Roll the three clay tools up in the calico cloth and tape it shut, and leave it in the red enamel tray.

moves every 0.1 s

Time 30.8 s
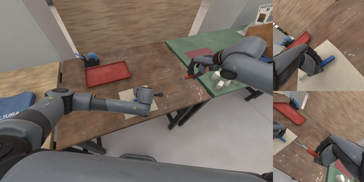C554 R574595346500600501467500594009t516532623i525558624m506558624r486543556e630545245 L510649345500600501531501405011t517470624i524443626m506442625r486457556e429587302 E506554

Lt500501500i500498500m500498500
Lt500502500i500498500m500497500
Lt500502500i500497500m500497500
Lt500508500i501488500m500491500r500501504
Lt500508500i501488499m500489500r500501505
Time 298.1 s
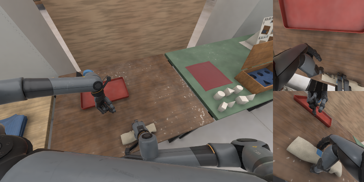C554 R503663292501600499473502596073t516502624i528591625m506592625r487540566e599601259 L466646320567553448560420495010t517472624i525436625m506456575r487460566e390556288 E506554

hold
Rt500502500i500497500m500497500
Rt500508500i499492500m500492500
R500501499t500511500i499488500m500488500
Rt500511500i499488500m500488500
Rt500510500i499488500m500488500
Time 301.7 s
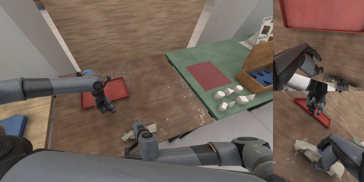C554 R503659292501600498473502596039t517516623i526572624m506571624r486543556e599600260 L466646320567553448560420495010t517472624i525436625m506456575r487460566e390556288 E506554

R500489500
R500489499
R500490499
R500494500
hold
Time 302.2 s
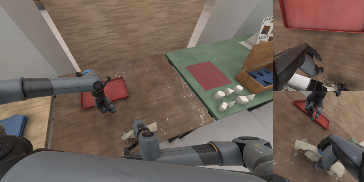C554 R503654291501600498473502596039t517516623i526572624m506571624r486543556e600599260 L466646320567553448560420495010t517472624i525436625m506456575r487460566e390556288 E506554

hold
hold
hold
hold
hold
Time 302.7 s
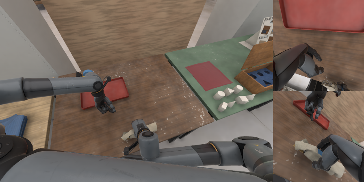C554 R503654292501600498473502596039t517516623i526572624m506571624r486543556e600599260 L466646320567553448560420495010t517472624i525436625m506456575r487460566e390556288 E506554

hold
hold
hold
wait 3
B500500502
B500500505
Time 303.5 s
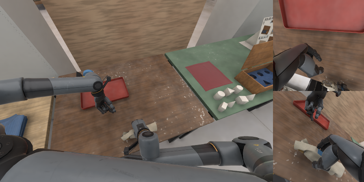C554 R503654291501600498473502596039t517516623i526572624m506571624r486543556e600599260 L466646320567553448560420495010t517472624i525436625m506456575r487460566e390556288 E506554

B500500507
B500500509
B500500511
B500500513
B500500515
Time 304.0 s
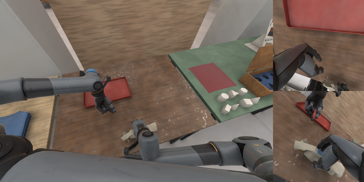C554 R503654291501600498473502596039t517516623i526572624m506571624r486543556e600599260 L466646320567553448560420495010t517472624i525436625m506456575r487460566e390556288 E506554

B500500515
B500500516
B500500516
B500500517
B500500517
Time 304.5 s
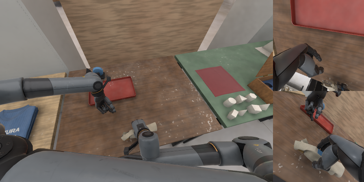C554 R503654291501600498473502596039t517516623i526572624m506571624r486543556e600599260 L466646320567553448560420495010t517472624i525436625m506456575r487460566e390556288 E506554

B500500517
B500500516
B500500515
B500500514
B500500513
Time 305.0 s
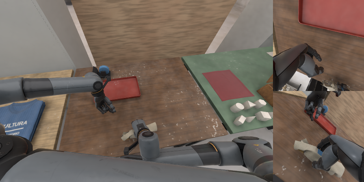C554 R503654291501600498473502596039t517516623i526572624m506571624r486543556e600599260 L466646320567553448560420495010t517472624i525436625m506456575r487460566e390556288 E506554

B500500511
B500500509
B500500507
B500500506
hold
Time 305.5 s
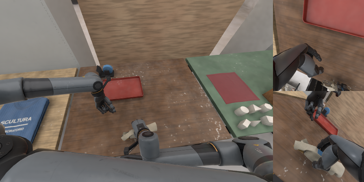C554 R503654291501600498473502596039t517516623i526572624m506571624r486543556e600599260 L466646320567553448560420495010t517472624i525436625m506456575r487460566e390556288 E506554

B500500502
B500500502
B500500506
B500500510
B500500513
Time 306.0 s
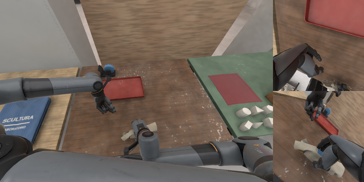C554 R503654291501600498473502596039t517516623i526572624m506571624r486543556e600599260 L466646320567553448560420495010t517472624i525436625m506456575r487460566e389556288 E506554

B500500514
L500500500 B500500515
B500500516
B500500516
B500500514
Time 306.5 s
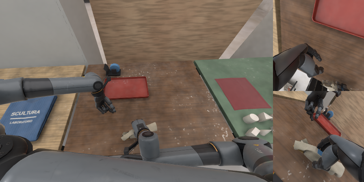C554 R503654291501600498473502596039t517516623i526572624m506571624r486543556e600599260 L466646320567553448560420495010t517472624i525436625m506456575r487460566e390556288 E506554

B500500511
B500500508
B500500505
hold
hold
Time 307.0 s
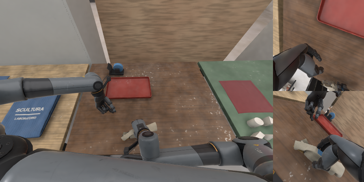C554 R503654291501600498473502596039t517516623i526572624m506571624r486543556e600599260 L466646320567553448560420495010t517472624i525436625m506456575r487460566e390556288 E506554

R500497501 L489498503500498500500
R500494503 L478496507500496500500
R501492507 L473496510500495500500
R501492510 L472497512500495500500
R500493517500501500500 L470497514500494500500
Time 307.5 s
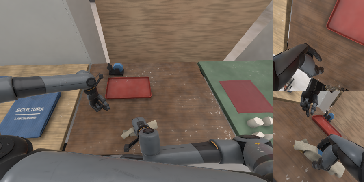C554 R503651294501600498473502596039t517516623i526572624m506571624r486543556e600599261 L455644324570553453560420499010t517472624i525436625m506456575r487460566e387553284 E506554

R499494524500503500500 L469497516500494500500
R497495526500503500500 L470498519500494500500
R495495527500503500500e491498515 L471499521500494500500
R494495530500504500500e489497517 L471499524500493500500
R494495533500504500500e488498516 L472499528500493500500
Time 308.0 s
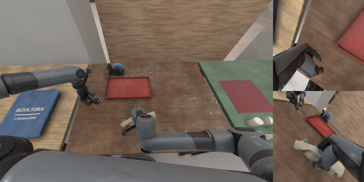C554 R501649309501600498479502598039t517516623i526572624m506571624r486543556e596598268 L439643335576553462559420507010t517472624i525436625m506456575r487460566e385551282 E506554

R493495535501504500500e487498516 L475501530500493500500
R493496535501504500500 L479504531500494500500
R493496536500504500500 L485505532500494501500
R492496536500504500500 L490504532500494501500
R492498536501504500500 L494503532500494500500
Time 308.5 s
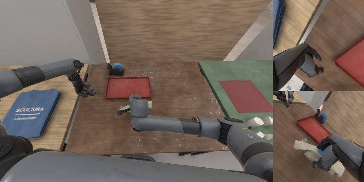C554 R497647328501600498487502599039t517516623i526572624m506571624r486543556e587597277 L429645353580553471558420514010t517472624i525436625m506456575r487460566e391557290 E506554

R493499536501504500500e483495516 L498503529500494500500
R494498536500504500500e483493517 L499503526501495501500
R494497536500505500500e482494515 L499503524501495501500
R492498536501505500500e479495514 L500502514
R490500535501504500500e478494514
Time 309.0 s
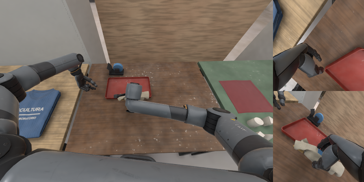C554 R493646348501600498495502600039t517516623i526572624m506571624r486543556e577594285 L428646366582553478557420519010t517472624i525436625m506456575r487460566e400562298 E506554

R491501534e479493513 L499500500
R492503534e479492512
R493506534e479492511
R494508534e477492510
R494510531e476493508
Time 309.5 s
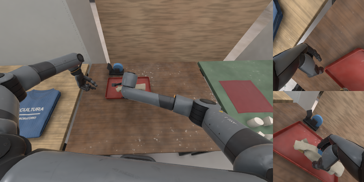C554 R489649367501600498497502600039t517516623i526572624m506571624r486543556e564589292 L428646367582553478557420519010t517472624i525436625m506456575r487460566e400562298 E506554

R494513526e476494506
R495517518e479497502
R498519511e483500499
R500518505e489503497
R501514500e495504497
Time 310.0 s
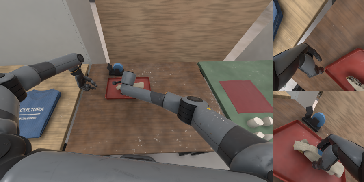C554 R487658377501600498497502600039t517516623i526572624m506571624r486543556e554588293 L428647367582553478557420519010t517472624i525436625m506456575r487460566e400562298 E506554

R501511498e498504498
R501509499
R500507499500501500500
R499504499
hold
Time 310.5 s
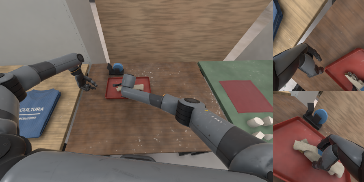C554 R487662376501600498498502600039t517516623i526572624m506571624r486543556e552589292 L428646367582553478557420519010t517472624i525436625m506456575r487460566e400562298 E506554

hold
R500501500
R500502500
hold
hold
